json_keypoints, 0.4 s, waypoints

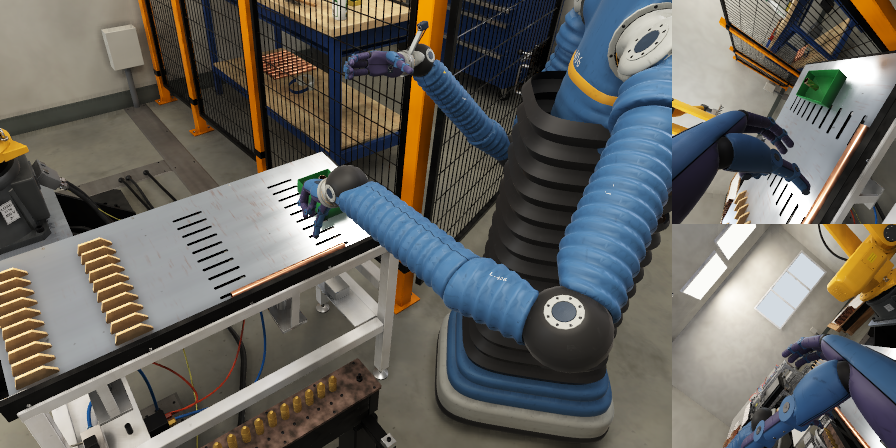R 536 31 698, -9 98 16, 100 8 4, 116, tips 15 -27 139, 23 111 142, 6 111 142, -11 111 137. L 654 265 401, 30 -6 -95, -49 85 -21, 50, tips 14 -9 144, 24 -74 142, 7 -74 142, -9 -32 70. Camera 415 1202 1151, 15 -77 -62, -98 -19 0
{"right": {"points": [546.6, -86.5, 679.0, 468.5, 26.0, 695.9, 604.2, 37.0, 701.1], "thumb": [15.0, -27.0, 138.7], "index": [23.0, 110.7, 142.2], "middle": [6.1, 110.9, 142.1], "ring": [-10.6, 111.5, 137.5]}, "left": {"points": [618.4, 272.3, 515.4, 637.5, 294.4, 393.9, 671.3, 235.2, 408.5], "thumb": [14.3, -9.0, 144.0], "index": [23.9, -73.9, 142.2], "middle": [6.6, -73.6, 142.4], "ring": [-8.7, -31.5, 70.4]}}

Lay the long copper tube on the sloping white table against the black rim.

{"done": true}
